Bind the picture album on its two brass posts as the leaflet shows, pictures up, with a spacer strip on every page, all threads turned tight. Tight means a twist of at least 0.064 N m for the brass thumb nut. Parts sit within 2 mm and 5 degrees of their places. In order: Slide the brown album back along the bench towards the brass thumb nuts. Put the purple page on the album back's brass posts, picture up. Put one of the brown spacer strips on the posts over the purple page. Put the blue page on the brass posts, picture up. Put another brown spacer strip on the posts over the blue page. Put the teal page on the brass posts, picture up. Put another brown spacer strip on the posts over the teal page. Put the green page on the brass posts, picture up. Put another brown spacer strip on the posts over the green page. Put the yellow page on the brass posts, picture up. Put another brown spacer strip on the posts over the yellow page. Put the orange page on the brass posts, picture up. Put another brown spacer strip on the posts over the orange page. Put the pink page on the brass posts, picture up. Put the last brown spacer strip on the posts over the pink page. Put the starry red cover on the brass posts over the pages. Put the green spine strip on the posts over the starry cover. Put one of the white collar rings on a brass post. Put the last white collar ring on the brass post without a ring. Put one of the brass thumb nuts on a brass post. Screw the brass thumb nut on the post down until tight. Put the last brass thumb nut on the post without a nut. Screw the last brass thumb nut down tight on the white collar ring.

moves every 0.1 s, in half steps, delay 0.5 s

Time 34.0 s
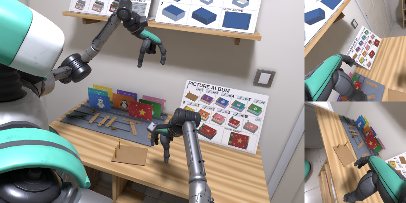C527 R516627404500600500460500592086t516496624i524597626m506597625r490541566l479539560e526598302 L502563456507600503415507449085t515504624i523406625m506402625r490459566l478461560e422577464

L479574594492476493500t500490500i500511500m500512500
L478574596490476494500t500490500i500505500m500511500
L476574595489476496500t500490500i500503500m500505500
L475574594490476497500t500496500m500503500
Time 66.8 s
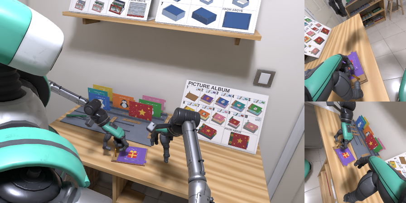C527 R516627405500600500460500592086t516496624i524597626m506597625r490541566l479539560e526598302 L470658432499599484400500505020t517478607i517429608m506456575r490460566l478461560e368584458

hold
hold
Lt500501501i500498502m500500501
Lt500505508i500492510m499500511
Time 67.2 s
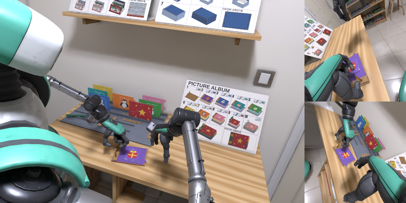C527 R516627405500600500460500592086t516496624i524597626m506597625r490541566l479539560e526598302 L470654433499599484400500504020t517478607i517429608m506456574r490460566l478461560e368579459

Lt501517516i501479516m498486534
Lt501526515i505472512m499464545
Lt501527507i506480505m501443535
Lt498516501i505492501m502458515
Lt497506499i503497500m501476501
Lt497503499i502497499m500489499
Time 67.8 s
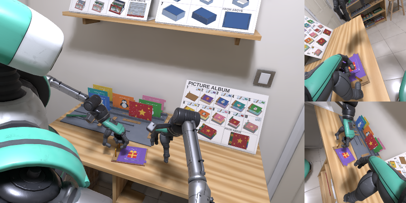C527 R516627405500600500460500592086t515496624i524597626m506597625r490541566l479539560e526598302 L470654433499599484400500504027t517481612i516422616m506457583r490460566l478461560e368579459

hold
hold
L501498507500498500500i500499500
L502498524502492501500
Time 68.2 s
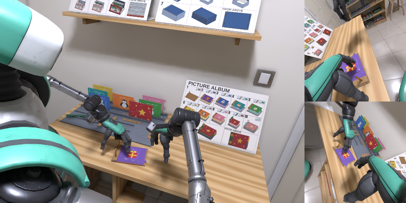C527 R516627405500600500460500592086t516496624i524597626m506597625r490541566l479539560e526598302 L470654433499599484400500504096t517510624i523397625m506402626r490460566l478461560e368579459

L503494552502484504500
L502488582502474505500
L501480611502464505500
Re500500500 L497466639502454504500e499458502
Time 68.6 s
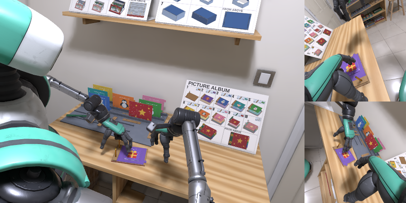C527 R516627405500600500460500592086t516496624i524597626m506597625r490541566l479539560e526598302 L470654433499599484400500504096t515512623i524394624m506394625r490460566l478461560e368579459

L490448660503444502500e493452496
L475428681504434498500e487448490
L459414686502432492500e477452484
L446400681501432487500e472456480
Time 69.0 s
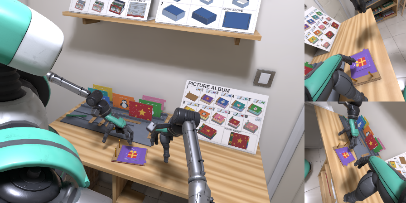C527 R516627405500600500460500592086t516496624i524597626m506597625r490541566l479539560e526598302 L470653446499599485401497489096t515512623i524394624m506394625r490460566l478461560e368575460

L430392667501432482500e472460477
L419396647500434479500e469468473
L417398626501442478500e469472473
L421416598500452479500e473480475
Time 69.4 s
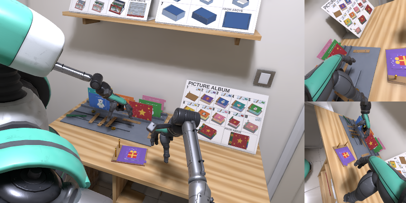C527 R516627405500600500460500592086t516496624i524597626m506597625r490541566l479539560e526598302 L468641481505599487414497449096t515512623i524394624m506394625r490460566l478461560e367565459

L435434571501464482500e479488481
L455460543500476488500e486494488
L479480520500488496500e494496494
L492494507500496500500
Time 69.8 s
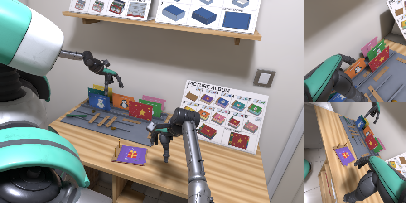C527 R516627405500600500460500592086t516496624i524597626m506597625r490541566l479539560e526598302 L454618516524597493449506414096t515512623i524394624m506393625r490460566l478461560e361556454

hold
L501500498
hold
L501508498t500490501i500505501m500506500
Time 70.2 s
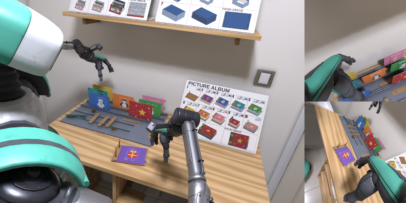C527 R516627405500600500460500592086t515496624i524597626m506597625r490541566l479539560e526598302 L443606530536593499471510405096t515512623i524394624m506393625r490460566l478461560e356554450

L500520500t500484501i500511501m500512500
L500544500t500485501i500512501m500513501
L502572501t500487500i500512500m500513500
L503588499t500487500i500511500m500512500
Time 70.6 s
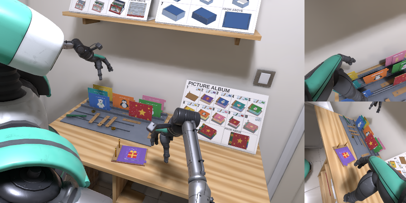C527 R516627405500600500460500592086t515496624i524597626m506597625r490541566l479539560e526598302 L442606530536593500472510405096t515512623i524394624m506393625r490460566l478461560e356553450

L501592498t500486500i500511500m500512500
L500580500t500487500i500511500m500512500
L501558498t500490500i500512500m500512500
L500530500t500492500i500512500m500512500
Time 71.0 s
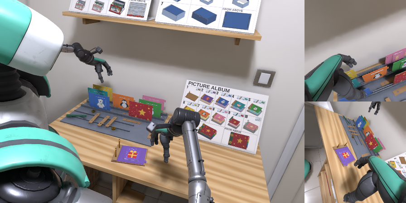C527 R516627405500600500460500592086t516496624i524597626m506597625r490541566l479539560e526598302 L442613530535593500472510405075t515496624i524406626m506406626r490460566l478461560e356554450

Lt500499500i500506500m500505500
Lt501496499i499503499m500502499r500500499l501500499
Lt501500500i500503500m500502500r500500499l501500500
Lt500497500i500505500m500505500r500500501
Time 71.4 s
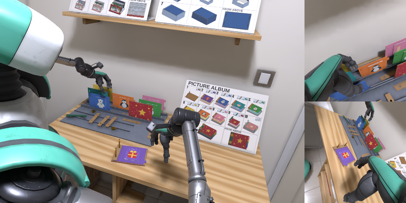C527 R516627405500600500460500592086t515496624i524597626m506597625r490541566l479539560e526598302 L443631530536593499472510405043t515480624i524421626m506422625r490460566l478461560e359558454

L500500500t499500500i500501500m500501500r500500501
Lt500493499i500503499m500503499r500500499l500500499
L501504498t499500500i500501500m501500500r500500499l499500500
L501512498501502498500t501495499i500504499m500504499r500500499l500500499
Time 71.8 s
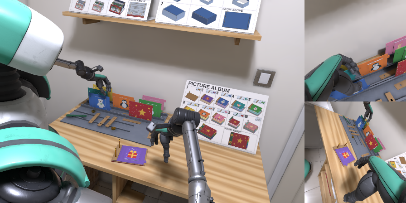C527 R516627405500600500460500592086t516496624i524597626m506597625r490541566l479539560e526598302 L443634530536593499472510405029t515474624i523430625m506430625r490460566l479461559e360560454

L501524498t500501501i500500501m500501501r500500501l500500501
L501536498t500497500i500501500m500501500r500499500l501500500
L502538497t500502501i500499501m500499501r500500501
L499528497501500498500m500499500
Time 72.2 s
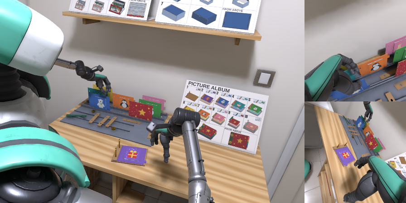C527 R516627405500600500460500592086t516496624i524597626m506597625r490541566l479539560e526598302 L443634530536593500472510405022t515471624i524434625m506434625r490460566l479461559e360560454

L500516500t500496500i500505500m500505500
Li500506500m500505500
Lt500495500i500506500m500505500
Lt500496500i500506500m500505500
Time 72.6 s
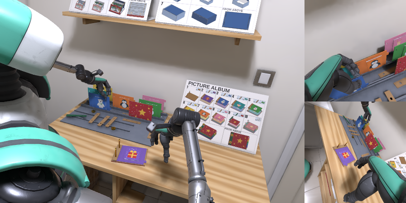C527 R516627405500600500460500592086t516496624i524597626m506597625r490541566l479539560e526598302 L443640530537593499471511405019t515470624i524436625m506435625r490459566l479461559e361561455

Lt500496500i500506500m500505500
Lt500496500i500507500m500505500
Lt500496500m500505500
Lt500496500m500505500
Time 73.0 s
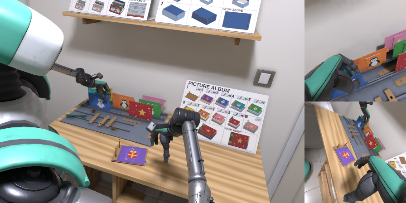C527 R516627405500600500460500592086t516496624i524597626m506597625r490541566l479539560e526598302 L443643530537593500471511405012t515467624i524440626m506439625r490460566l479461559e362563456

Lt500498500i499503499m500502500
Lt500494498i498507498m500503498r500500499
L499496497t501487495i498510496m499506496r500500497l500500498
L499488497t502483492i497512495m499508495
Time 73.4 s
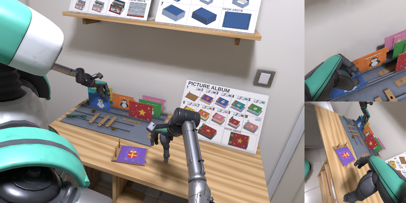C527 R516627405500600500460500592086t516496624i524597626m506597625r490541566l479539560e526598302 L443643530537593500471511405001t515462624i524446627m506445625r490460566l479461559e362563456

L501474498t502484494r500500497l501500497
L501458498t502484493m500507496r500500497
L499456497m500506497r500500497l501500498
L500460500i497510497r500500497l500500498
L500474500
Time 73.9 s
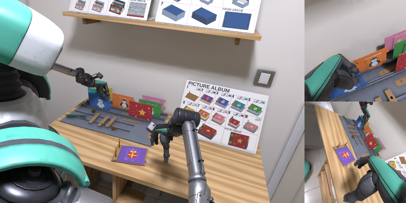C527 R516627405500600500460500592086t516496624i524597626m506597625r490541566l479539560e526598302 L443643530537593500471511405000t515460624i525448626m506448625r490460564l479461558e362563456

Lr500500497l500500498
hold
hold
L511498488492498502500r499499499l500499499
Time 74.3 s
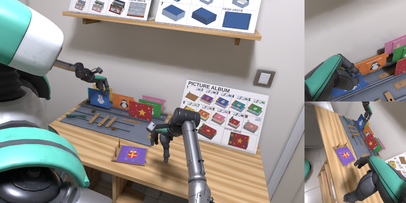C527 R516627404500600500460500592086t516496624i524597626m506597625r490541566l479539560e526598302 L443635530537593500471512405000t515461624i524449626m507448625r490460561l480461555e360560454

L525500473482498504500
L546502450469496506500
L563502433458494509500m499507496r500499499l500499499
L575502421450494511500
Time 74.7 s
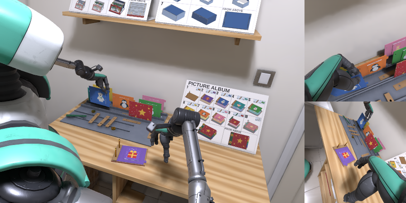C527 R516627405500600500460500592086t516496624i524597626m506597625r490541566l479539560e526598302 L443632530537593500471511405000t515461624i524449626m507448625r491460558l479461553e360558454

L577504417447496512500
L580504416446496513500r500498499l500499499
L581504415446494513500
L579506414446494511500
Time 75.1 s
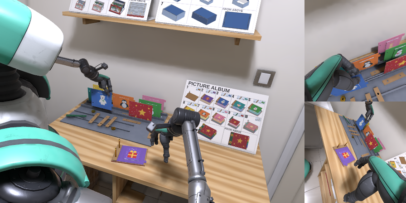C527 R516627405500600500460500592086t515496624i524597626m506597625r490541566l479539560e526598302 L450633522534593485473494404000t515461624i524450626m507448625r490460557l479460552e361561455

L577508413447494512500e582554517
L577508413447494512500
L577506413447494512500
L576510414447496512500
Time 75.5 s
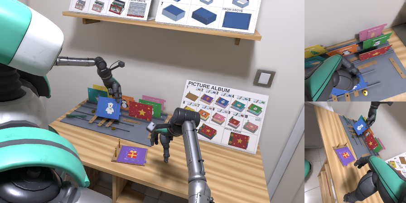C527 R516627405500600500460500592086t516496624i524597626m506597625r490541566l479539560e526598302 L466633503527583452479457412000t515461624i524450626m506448625r490458556l478458551e371573461

L573518415449496513500
L569534419452494512500
L563550425457494510500
L557562431461496508500t503483494i497508497
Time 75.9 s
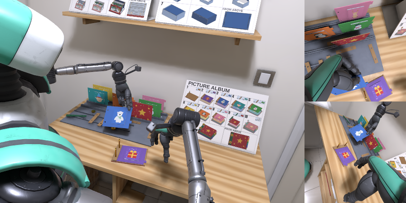C527 R516627405500600500460500592086t515496624i524597626m506597625r490541566l479539560e526598302 L482634483524561424488425435000t515460624i524450626m506448625r490457556l478458551e388586465

L550564436466496508500
L537552452474496506500
L524534470482498504500
L511516485492498502500
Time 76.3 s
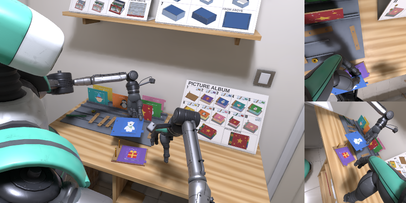C527 R516627405500600500460500592086t516496624i524597626m506597625r490541566l479539560e526598302 L497638465523532408498406467000t515460624i524450626m506447625r490457556l478458551e407595463

hold
hold
hold
L491502500
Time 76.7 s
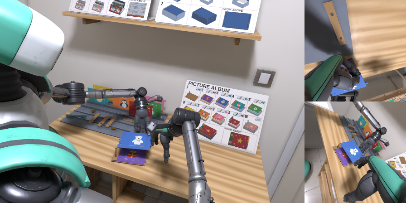C527 R516627405500600500460500592086t516496624i524597626m506597625r490541566l479539560e526598302 L507649453524510403503401490000t515460624i523449626m506447625r490457556l478458551e421604456

L481504501497500501500
L472508500
L468512500497500501500
L475512500e480500507
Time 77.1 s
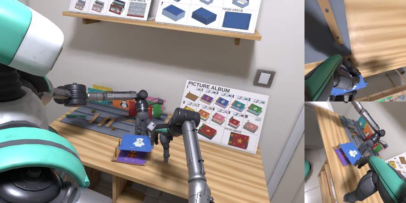C527 R516627405500600500460500592086t516496624i524597626m506597625r490541566l479539560e526598302 L507650452524509403504400492000t515460624i523449626m506447625r490457556l478458551e424605455

L488510500
hold
hold
hold
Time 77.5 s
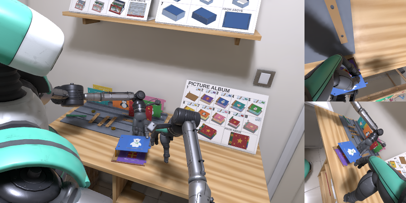C527 R516627405500600500460500592086t515496624i524597626m506597625r490541566l479539560e526598302 L503652452524508403505400493000t515460624i523449626m506447625r490457556l478458551e420606455

hold
L498500499497500501500
L499502497
L501504498
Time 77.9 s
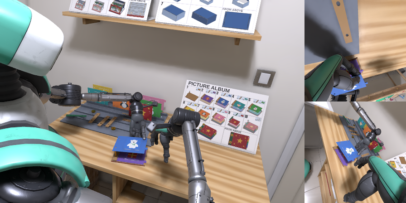C527 R516627405500600500460500592086t516496624i524597626m506597625r490541566l479539560e526598302 L501653452524507403505400494000t515460624i523449626m506447625r490457556l478458551e417606456

L500506500
L500508500
L498508499
L498506499
hold
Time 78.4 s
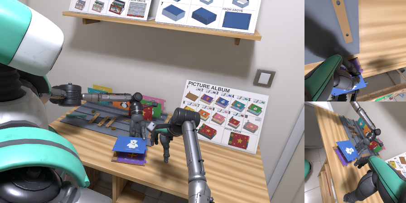C527 R516627405500600500460500592086t516496624i524597626m506597625r490541566l479539560e526598302 L501654452524506403505400495000t515460624i523449626m506447625r490457556l478458551e418606456

hold
L500498500
hold
L500498500501502498500
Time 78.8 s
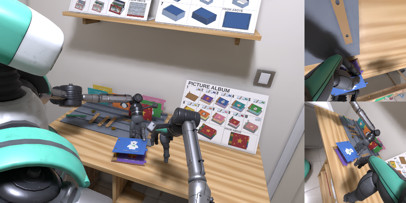C527 R516627405500600500460500592086t516496624i524597626m506597625r490541566l479539560e526598302 L501655451524506403505400495000t515460624i523449626m506447625r490457556l478458551e418606455

L500500500503502495500
L498502499504500489500
L497502498506500485500
L498500499507500483500
L498500499507502483500
L498502499505502487500
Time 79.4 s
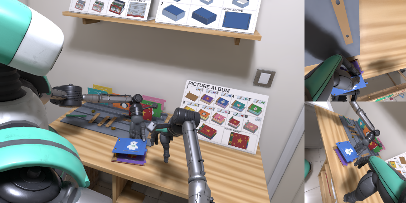C527 R516627405500600500460500592086t516496624i524597626m506597625r490541566l479539560e526598302 L501656452524506403505400495000t515460624i523449626m506447625r490457556l478458551e418606455

L498500499503500490500t503488496i499507498m499507497
L500500500t501496499i500502499m500502499
Lt500501500i500499500m500499500
Lm500498500
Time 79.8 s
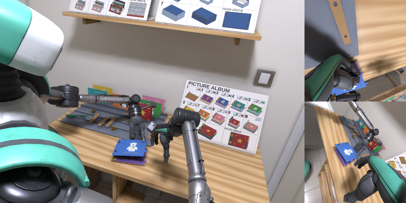C527 R516627405500600500460500592086t516496624i524597626m506597625r490541566l479539560e526598302 L500656451524508403495401491000t515460624i523449626m506447625r490457556l478458551e414607456

Lt500500499i501494502m500498500
Lt500501499i500495501m500497500
Lt500504500i500492500m500495500r500501501l500501501
Li499495498r500503503l501503503
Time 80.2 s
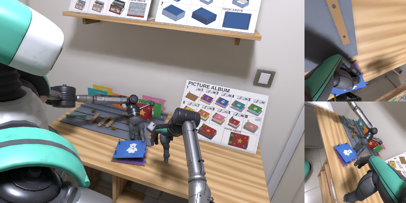C527 R516627405500600500460500592086t515496624i524597626m506597625r490541566l479539560e526598302 L500656451524509403487402488000t515461624i524449626m506447625r490457556l478458551e411608456

Lt501502500i500494499m500497500r500502506l500501504
Lt501500500r500501504l500501503
Li501498500r500500503l501501505
Lr500500502l501501504
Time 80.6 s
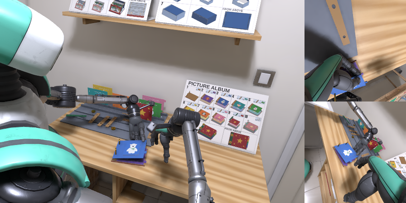C527 R516627405500600500460500592086t516496624i524597626m506597625r490541566l479539560e526598302 L500656451524509403487402488002t515463624i523447627m506445625r490457556l478458551e411608456

L498500499503500502500r500500502l501500504
L498500499509498505500r500500502l500500502
L501502498516498509500r500500502
L503504499524496514500r500500502
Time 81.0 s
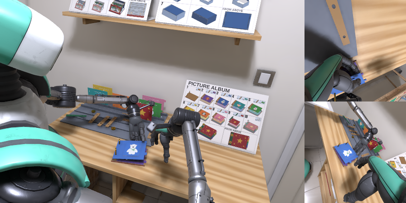C527 R516627405500600500460500592086t516496624i524597626m506597625r490541566l479539560e526598302 L500656451524509403487402488011t515466624i523440626m506440625r490460561l478460554e411608456

L503504499530494517500
L502504501530494517500
L502498508526496515500
L504490521519498511500t500502500i500499500m500499500
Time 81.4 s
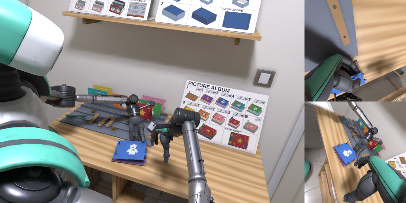C527 R516627405500600500460500592086t516496624i524597626m506597625r490541566l479539560e526598302 L500656451525512404489402485011t515466624i524440625m506440625r490460564l479461559e410608456

L497478533512504502500t500507500i500494500m500493500
L486466540512514495500t500509500i500492500m500491500
L465464549517526487500
L445474552522540481500
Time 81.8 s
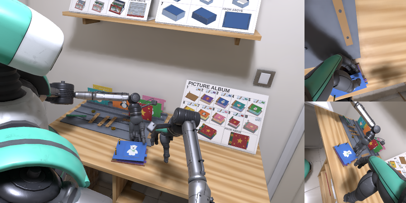C527 R516627405500600500460500592086t516496624i524597626m506597625r490541566l479539560e526598302 L501658451526533409501406466011t515466624i524440625m506440625r490460566l479461559e409605458

L433482554528550475500e443470516
L427486555529554473500e435466514
L425488556530554471500
L426490554532554472500
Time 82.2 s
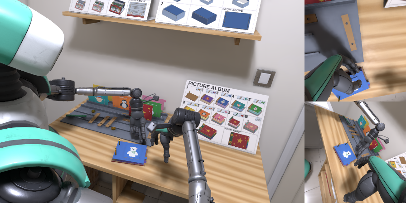C527 R516627405500600500460500592086t515496624i524597626m506597625r490541566l479539560e526598302 L500655458522544413502411455022t515472624i524435625m506434625r490460566l479461559e409601460

L424490553532554472500
L422494552531556474500
L421498554531556474500
L421506554530556471500
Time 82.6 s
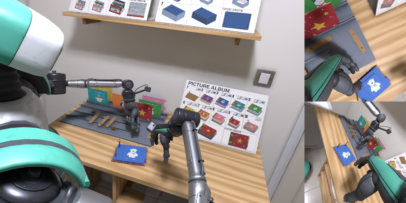C527 R516627405500600500460500592086t516496624i524597626m506597625r490541566l479539560e526598302 L486651470502559419469424443029t515475624i524432625m506431625r490460566l479461559e398595463

L421512554530554471500
L420516551532554472500
L419518550532556472500
L418518552532556472500
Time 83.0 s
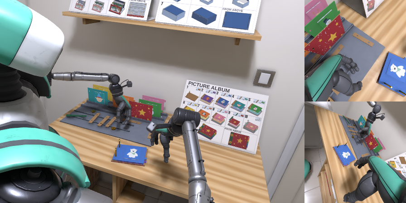C527 R516627405500600500460500592086t516496624i524597626m506597625r490541566l479539560e526598302 L469650482487578438433448448029t515475624i524432625m506431625r490460566l479461559e383587463

L418518552531554474500
L421518550531552474500
L435516541526544478500
L454512529518532485500
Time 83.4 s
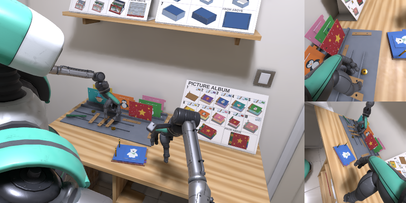C527 R516627405500600500460500592086t516496624i524597626m506597625r490541566l479539560e526598302 L452653494486592464408474471029t515475624i524432625m506431625r490460566l479461559e371577461

L475508516509520492500
hold
hold
L501498498
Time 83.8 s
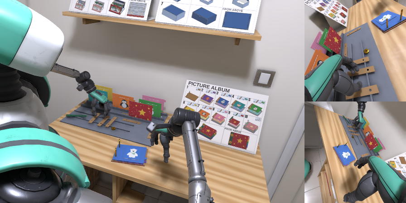C527 R516627405500600500460500592086t515496624i524597626m506597625r490541566l479539560e526598302 L436657506496599490400497507029t515475624i524432625m506431625r490460566l479461559e367570459

hold
L500500500
L499508502
L497516501
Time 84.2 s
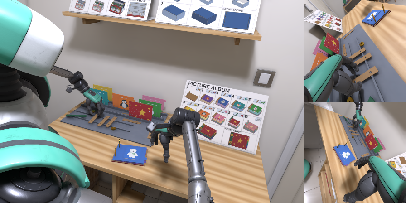C527 R516627405500600500460500592086t515496624i524597626m506597625r490541566l479539560e526598302 L429659511504600499403504522029t515475624i524432625m506431625r490460566l479461559e367571459

L497524501
L498526503501498498500
L499518502
L499510502t500497500i500503500m500503500
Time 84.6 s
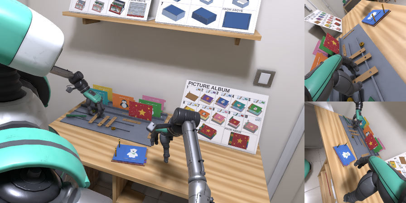C527 R516627405500600500460500592086t516496624i524597626m506597625r490541566l479539560e526598302 L430659511503600499403503522029t515475624i524432625m506431625r490460566l479461559e367571459

Lt500496500i500504500m500505500
Li500504500
L501502498t500496500i500505500m500505500
Lt500496500m500505500
